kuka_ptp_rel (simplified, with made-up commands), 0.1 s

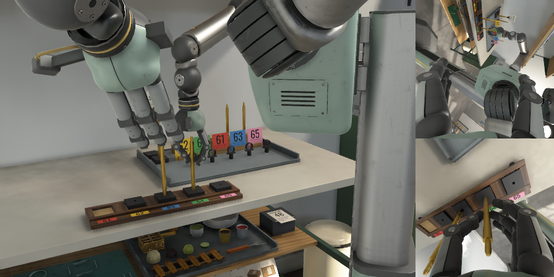R joints 104 54 -120 128 -70 -5 -36, 397 -258 135, 0 0 -100, -96 -29 0, 7, tips 0 -10 145, 23 22 147, 0 15 145, -23 22 147. L joints 55 143 -62 129 -40 85 -132, 206 366 450, 11 -87 -47, 24 -44 87, 126, tips 0 76 145, 23 -74 147, 0 -74 147, -23 -74 147. Torso joints 852. Base. Camera -36 872 527, 31 -91 -27, -95 -31 -3

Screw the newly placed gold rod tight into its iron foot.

R: PTP_REL {A1 0.47, A2 -0.12, A3 -0.24, A4 0.04, A5 0.00, A6 0.32, A7 3.19}
R: GRIP(0.0)
L: PTP_REL {A1 0.11, A2 0.04, A3 0.23, A4 -0.07, A5 -0.05, A6 0.20, A7 0.22}
SET_torso({t1 -1.7})
